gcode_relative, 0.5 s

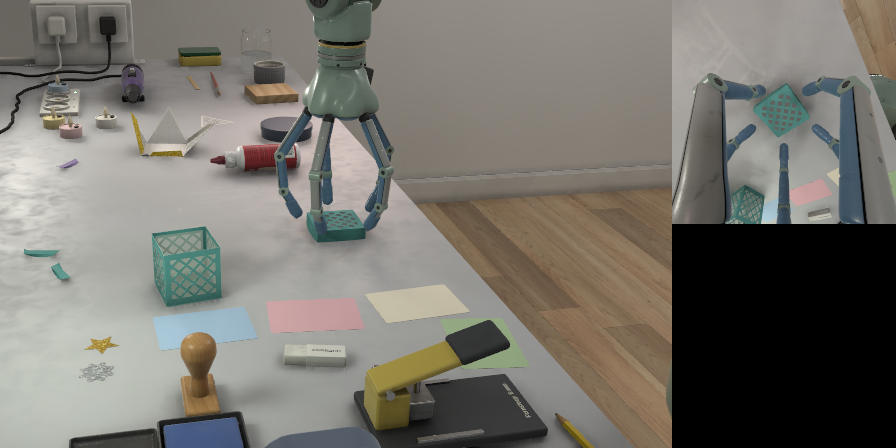R 597 -131 780, -1 0 -100, -71 71 1, 91, tips 0 -52 191, 49 -16 191, 30 42 191, -30 42 191, -49 -16 191. Camera 71 791 1212, 46 -80 -39, -86 -51 3

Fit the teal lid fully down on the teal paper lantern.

G91 G1 X-0.4 Y0.3 Z-13.8 A0.0 B0.0 C0.0 S90.4
